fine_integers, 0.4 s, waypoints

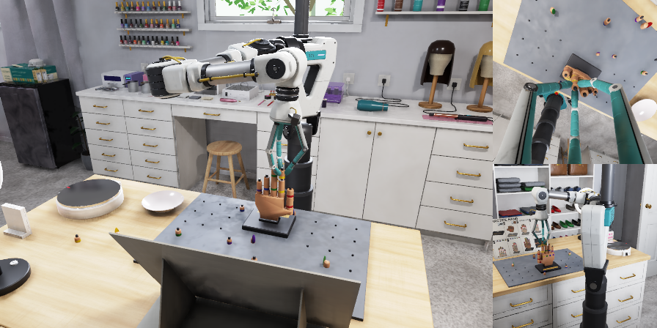R 401 -324 194, 0 -3 -100, -70 -71 2, 11, tips 0 -12 198, 11 6 199, -10 6 199. Base. Camera 1187 -799 611, -83 39 -40, 42 91 -1
40063,-32393,19416,28806,-11795,249,1108,0,-1189,19830,1094,635,19879,-980,557,19898,0,0,0

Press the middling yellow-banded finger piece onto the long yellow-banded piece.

40017,-32430,18991,28809,-11793,248,0,0,-326,19529,-97,-75,19430,269,-199,19410,2,10,2
